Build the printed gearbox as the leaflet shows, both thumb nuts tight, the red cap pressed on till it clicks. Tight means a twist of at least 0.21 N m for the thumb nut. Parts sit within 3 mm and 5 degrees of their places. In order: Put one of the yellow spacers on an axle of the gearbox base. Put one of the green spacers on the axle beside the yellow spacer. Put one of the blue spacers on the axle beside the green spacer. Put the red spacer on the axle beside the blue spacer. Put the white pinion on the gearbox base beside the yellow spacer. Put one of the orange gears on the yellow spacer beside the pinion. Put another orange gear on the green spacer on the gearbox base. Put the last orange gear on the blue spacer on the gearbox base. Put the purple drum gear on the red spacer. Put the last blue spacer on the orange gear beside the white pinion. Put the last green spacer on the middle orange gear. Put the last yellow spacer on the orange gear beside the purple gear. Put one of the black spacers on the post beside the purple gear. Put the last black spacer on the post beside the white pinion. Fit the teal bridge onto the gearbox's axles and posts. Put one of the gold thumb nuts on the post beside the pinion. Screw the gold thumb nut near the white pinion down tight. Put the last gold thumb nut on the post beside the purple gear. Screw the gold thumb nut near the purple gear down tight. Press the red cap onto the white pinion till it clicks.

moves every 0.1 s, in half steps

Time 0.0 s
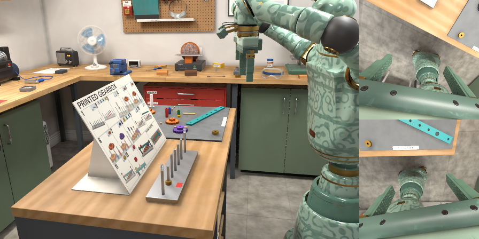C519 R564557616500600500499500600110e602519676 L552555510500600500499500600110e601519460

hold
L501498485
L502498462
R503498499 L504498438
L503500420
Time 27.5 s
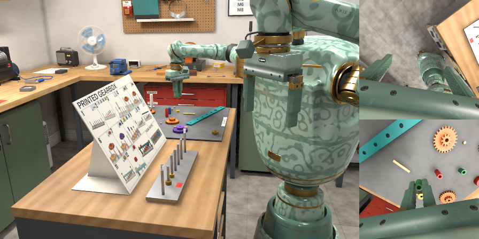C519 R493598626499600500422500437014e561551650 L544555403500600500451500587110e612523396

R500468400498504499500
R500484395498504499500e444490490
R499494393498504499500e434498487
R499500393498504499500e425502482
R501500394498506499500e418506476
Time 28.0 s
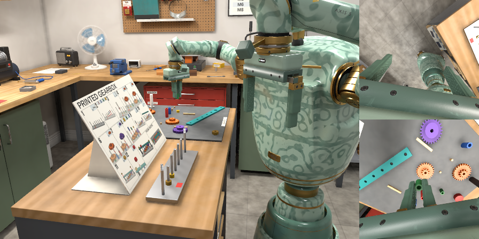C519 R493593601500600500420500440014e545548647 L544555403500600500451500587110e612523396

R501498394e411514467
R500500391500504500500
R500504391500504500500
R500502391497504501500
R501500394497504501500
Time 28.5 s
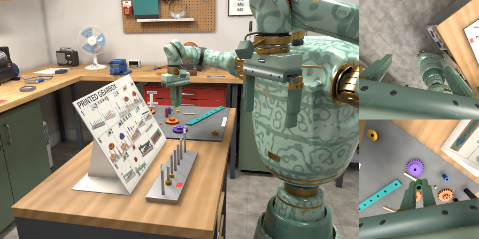C519 R493594571500600501418500443014e519555634 L544555403500600500451500587110e612523396

R503498394500506500500
R501500394500506500500
R502500392
R501500394497504501500
R500500395497506501500
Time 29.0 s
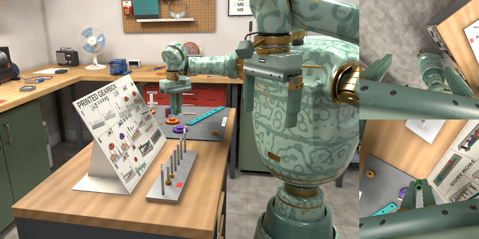C519 R493594539500600500415500447014e497560608 L544555403500600500451500587110e612523396

R499502397
R500502395499504502500
R501500394499506502500
R502498392497506501500
R499498393497504501500
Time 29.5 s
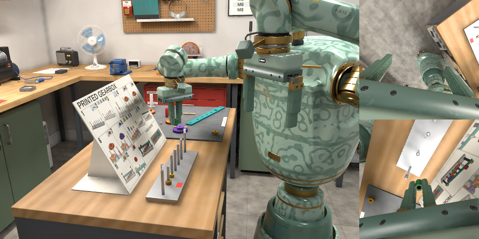C519 R494594510500600501413500451014e489558579 L544555403500600500451500587110e612523396

R497500393497504501500
R498506394497504501500
R497514401497504501500e513518405
R497520414497504501500
R498528444
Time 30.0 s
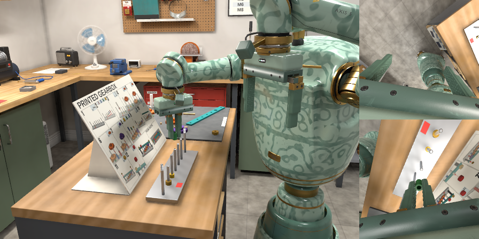C519 R493596484500600501411501454014e491560552 L544555403500600500451500587110e612523396

R500528475497502501500
R498518495
hold
hold
hold
R502504501
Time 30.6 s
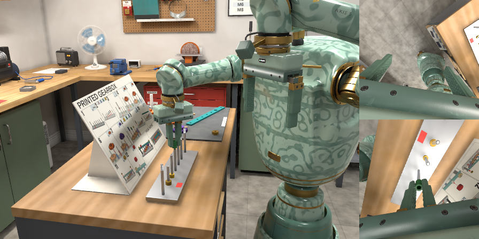C519 R493601479500600500411500455014e492563550 L544555403500600500451500587110e612523396

R502510501
R501512503
R501514503
R501524503
R502538501
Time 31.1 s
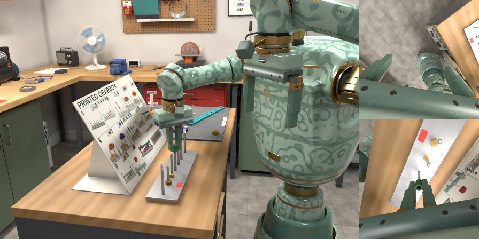C519 R493605479500600500411500455014e492566550 L544555403500600500451500587110e612523396

R500546500
R501550503
R501550503e510544503
R499544502e511540501
R499532502
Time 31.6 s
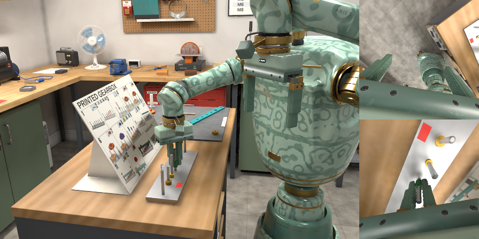C519 R493618479500600500411500455014e494577551 L544555403500600500451500587110e612523396

R501520503
R501510503
hold
hold
R501502503502500501515
R501502503502500501510
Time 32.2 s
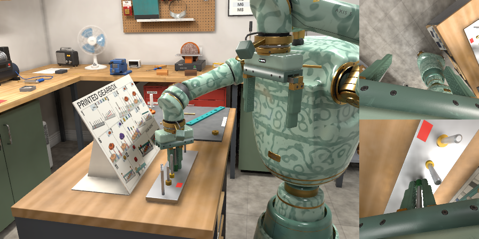C519 R493621479500600499411500455014e495578551 L544555403500600500451500587110e612523396

hold
R500498500
R502482501
R501458503
R501434503
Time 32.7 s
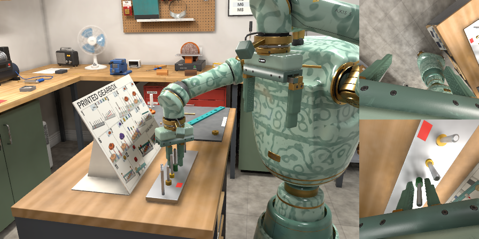C519 R493617480500600500411500455024e494575551 L544555403500600500451500587110e612523396

R502418501
R500412513500502500500
R496416537501508498500
R492436564501512498513e483452557
R488466589500518500500e484478587
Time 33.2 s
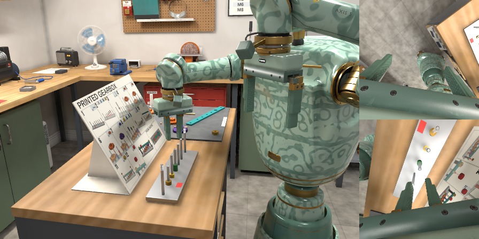C519 R492596487500600500409500459037e490559558 L544555403500600500452500587110e612523396

R487490607500522500500e489492603
R488500614501522498500
R490502615501520498500
R488502614501520498500
R488502614501522498500
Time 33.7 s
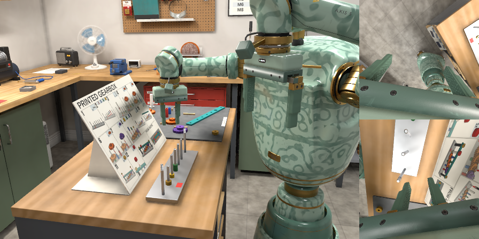C519 R489595517499600499402499478037e490557588 L544555403500600500451500587110e612523396

R489504612503522499500
R488502614503522499500
R486500613501522498500
R486500613501522498500
R486500613503522499500
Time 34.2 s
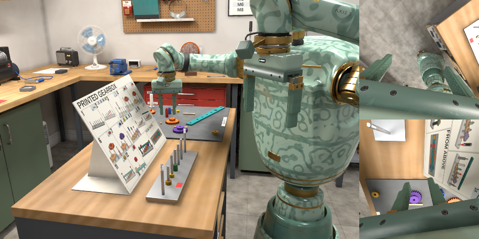C519 R485595544500600499400500496037e502556616 L544555403500600500451500587110e612523396

R483498614503522499500
R477498613503524499500
R462502591502526501500
R439510553500528500500
R435534519501524498500
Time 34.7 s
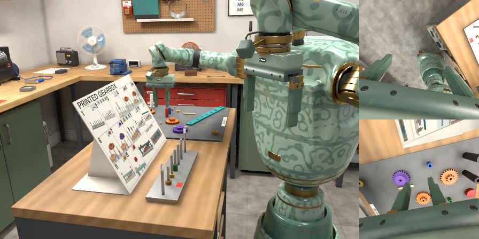C519 R475596571500600499402500522037e515555631 L544555403500600500451500587110e612523396

R452570496503514499500
R474582490502506501500
R489566494501502503500
R496542498
hold
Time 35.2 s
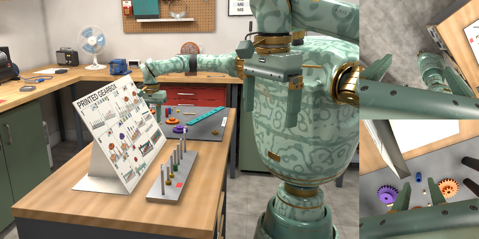C519 R468612570501600500404501528037e512559628 L544555403500600500452500587110e612523396

hold
hold
hold
hold
R503514499
R503526499499502502500
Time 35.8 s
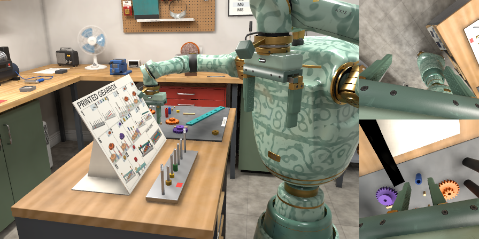C519 R468614570500600500404500528037e512559628 L544555403500600500451500587110e612523396

R502528501
R502524501
R502518501
R502508501
hold
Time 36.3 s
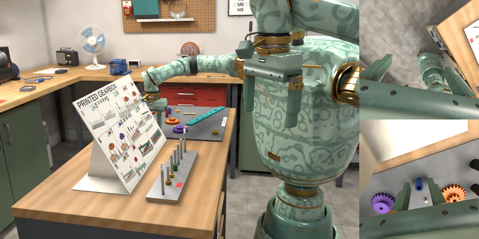C519 R468620570500600500404500529037e512561628 L544555403500600500451500587110e612523396

hold
R500500500500500500463
hold
hold
hold
R500498500
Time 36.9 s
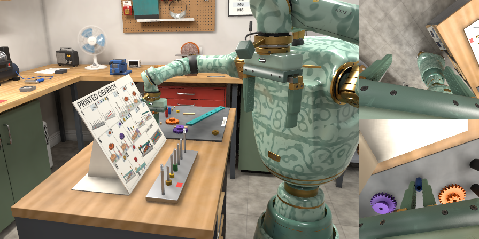C519 R468620570500600500404500529014e512561628 L544555403500600500451500587110e612523396

R500490500
R500482500
R501470498
R501464498
R500476500
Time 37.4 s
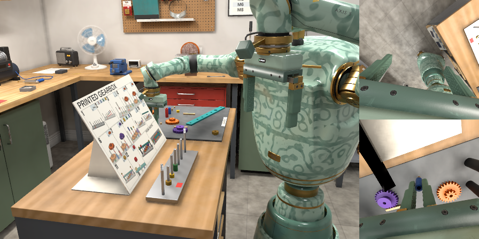C519 R468614570499600500404500529014e512560628 L544555403500600500451500587110e612523396

hold
hold
R502500501
R503496499
R503476499
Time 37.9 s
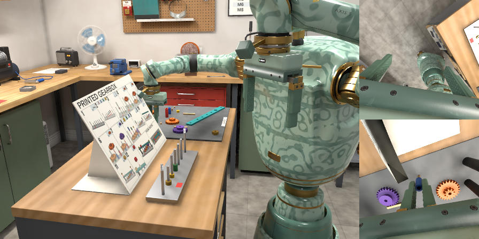C519 R468613570500600500404500529014e512559628 L544555403500600500451500587110e612523396

R505450498
R519428490500502500500
R536418481500506500500
R558428468501510498500
R576444457499512497500
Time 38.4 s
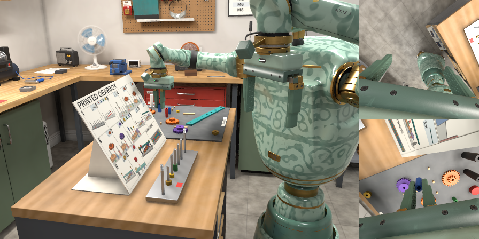C519 R478594565499600500406499534014e511555628 L544555403500600500451500587110e612523396

R585466453499514497500
R589486450501516498500
R588496443501516498500
R586500435499516497500
R580500429499518497500
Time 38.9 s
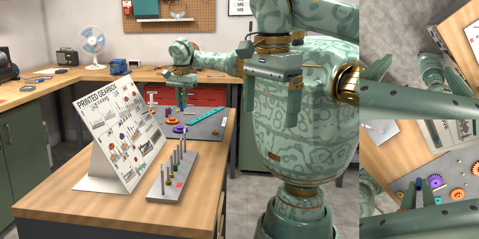C519 R501591550499600500412499548014e506553621 L544555403500600500451500587110e612523396

R570500422499520497500
R553500411498520499500
R535500403498520499500
R512500399498520499500
R491502399498518499500
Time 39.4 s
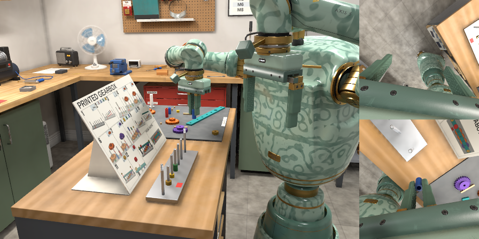C519 R510591525500600501422499563014e492548596 L544555403500600500451500587110e612523396

R475502400498516499500
R463500400497516501500
R458500402497516501500e490506415
R459502405497516501500e495512413
R460514410497514501500
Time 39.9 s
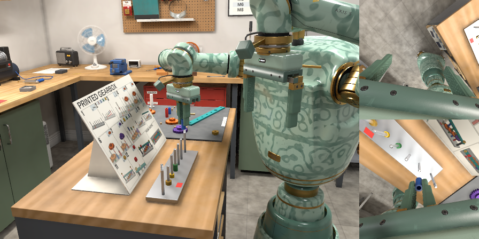C519 R499592499501600501432500574014e488548571 L544555403500600500451500587110e612523396

R466524420497512501500
R478530449497508501500
R490530476
R497518494498502504500
R500506500499502502500
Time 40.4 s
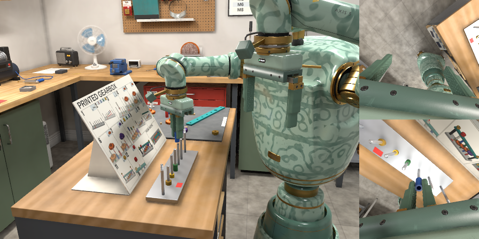C519 R495598489500600500436500577014e489553561 L544555403500600500452500587110e612523396

hold
hold
R502504501
R506510501
R506512501
R502514501
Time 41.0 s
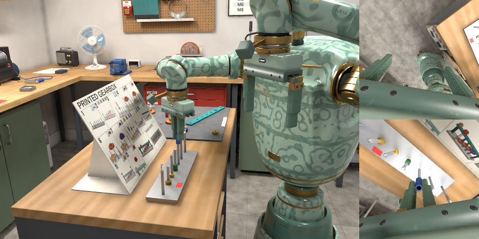C519 R496600489500600500437500577014e489554561 L544555403500600500451500587110e612523396

R502524501
R502540501
R502546501
R502552501e504546502
R500552500
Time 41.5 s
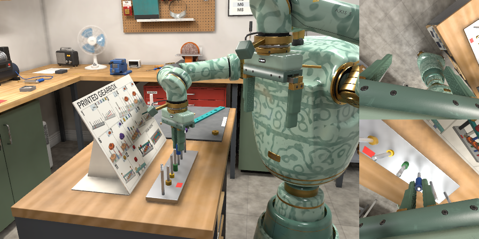C519 R496610490500600500437500577014e489562562 L544555403500600500451500587110e612523396

R500548500
R502534501
R502520501
R500508500
hold
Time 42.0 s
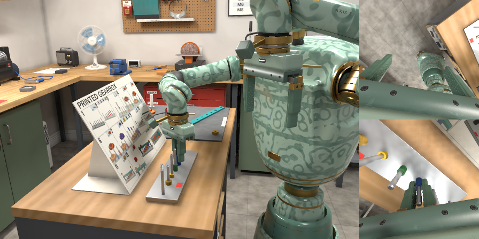C519 R496619489500600500436500577014e490568562 L544555403500600500451500587110e612523396

hold
R502500501500500500514
R502500501500500500510
hold
hold
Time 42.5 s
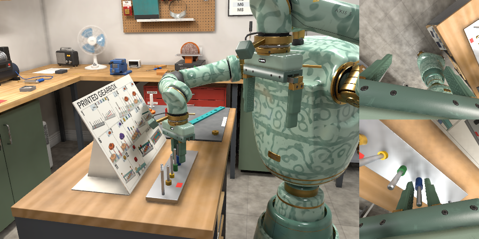C519 R496619489500600500436500577024e490568562 L544555403500600500451500587110e612523396

R500494500
R499474502
R501450503
R501428503
R501416507
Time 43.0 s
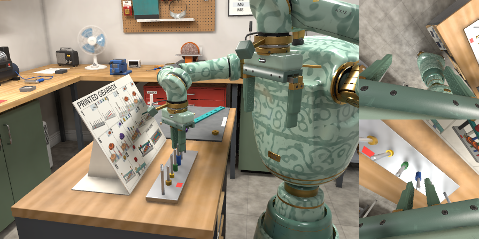C519 R496607490500600500436500577024e489561562 L544555403500600500451500587110e612523396

R498420533
R495436563500500500513e495460559
R491462591e498484583
R488484605
R487496611503498499500
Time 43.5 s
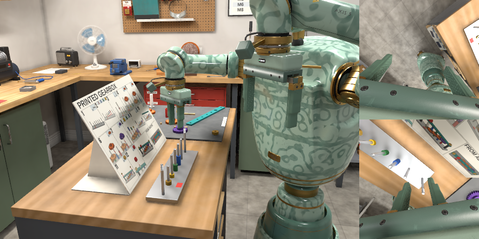C519 R493595511499600499436501577037e489552580 L544555403500600500452500587110e612523396

R488500610
R488502610
R490504611501500498500
R490504611
R490502611
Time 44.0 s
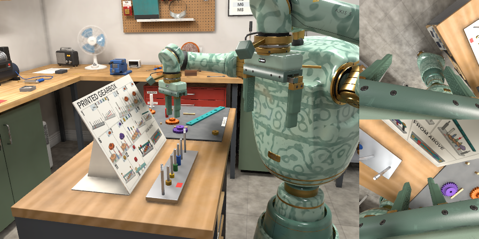C519 R490595540500600499436501576037e497553609 L544555403500600500451500587110e612523396

R487500611503498499500
R485500610
R485500610
R485498610
R485498610
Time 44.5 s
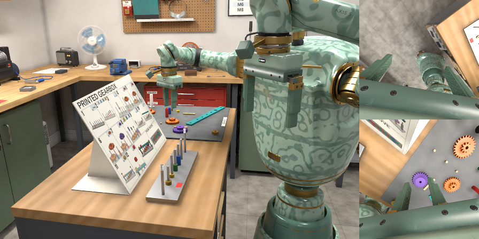C519 R486595567500600499435501576037e516554632 L544555403500600500451500587110e612523396

R485500610
R487500611502498501500
R489500612
R489500612
R489502612
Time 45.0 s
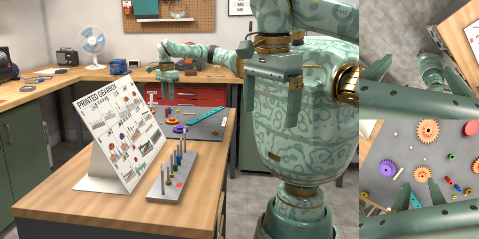C519 R482595600500600499434501575037e536552644 L544555403500600500451500587110e612523396

R486508609
R485518603e541506513
R487540591e529516509
R490558572502498501500
R496558541
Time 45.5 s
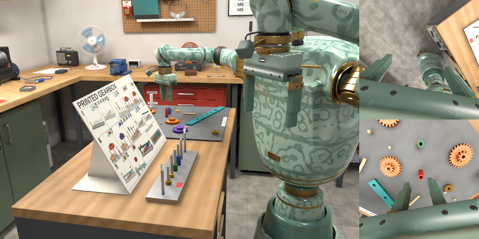C519 R479605623500600499433501575037e547555648 L544555403500600500451500587110e612523396

R500548513
R499526502
R500508500
hold
hold
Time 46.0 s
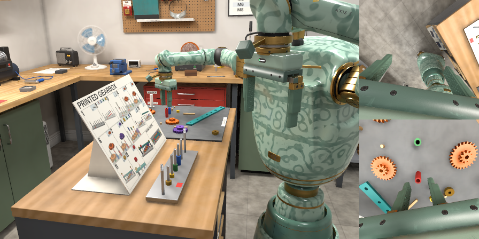C519 R479610624500600500433500575037e547555648 L544555403500600500451500587110e612523396

R501514498
R502530496
R501534498
R501528498
R501518498
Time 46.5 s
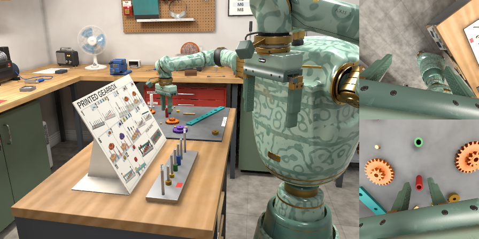C519 R479617623500600500433500575037e547556648 L544555403500600500451500587110e612523396

R502510501500500500500
hold
hold
R500498500500500500463
hold
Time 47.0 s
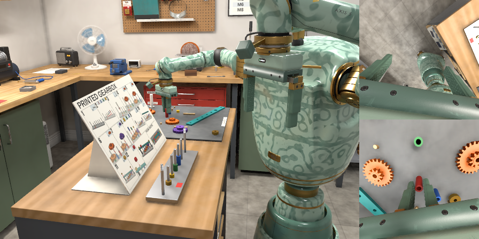C519 R479617623500600500433500575013e547556648 L544555403500600500451500587110e612523396

hold
hold
hold
R502492501
R502482501e500506500
R500470500
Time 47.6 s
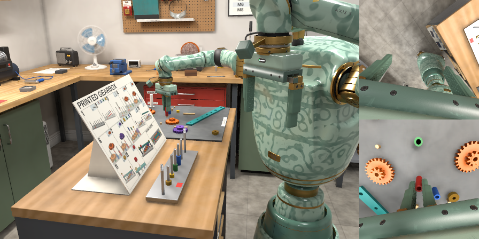C519 R479615623500600500433500575013e547556648 L544555403500600500451500587110e612523396

R500466500
R501476498
hold
hold
hold
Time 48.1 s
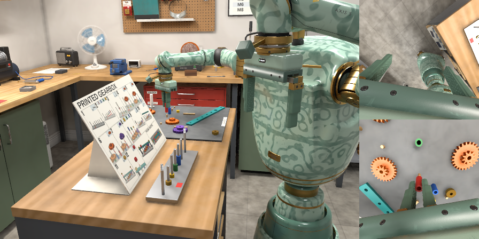C519 R479611623500600500433500575013e547556648 L544555403500600500451500587110e612523396

R501474498
R504444493
R505424473
R506416451e474488493
R512428427
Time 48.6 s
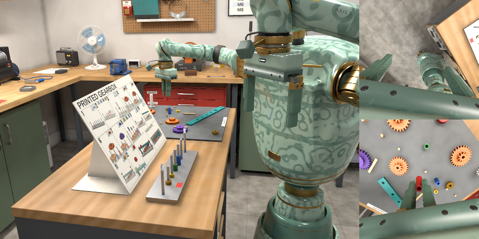C519 R480594615499600500434499575013e545553647 L544555403500600500451500587110e612523396

R517448411
R519470399
R517486393498498499500
R516496392
R515498390
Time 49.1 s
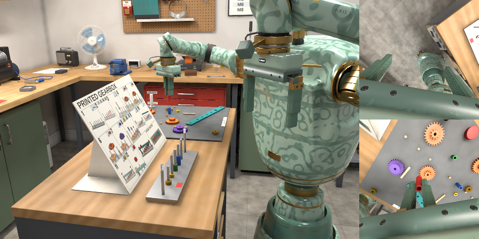C519 R485588588500600500433499574013e532551642 L544555403500600500451500587110e612523396

R517500389
R519502390498498499500
R521500391
R519498390
R519498390
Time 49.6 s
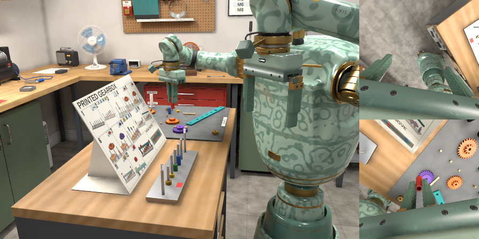C519 R489588561500600500432500574013e511554627 L544555403500600500451500587110e612523396

R519498390500498500500
R518498391
R517498393
R517500393
R516500392497498501500
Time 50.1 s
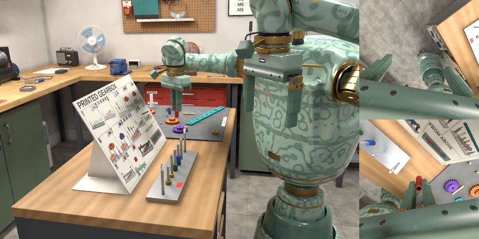C519 R494588531500600501432499573013e494554600 L544555403500600500451500587110e612523396

R517502393
R518504396
R517512402
R514522412
R509530441
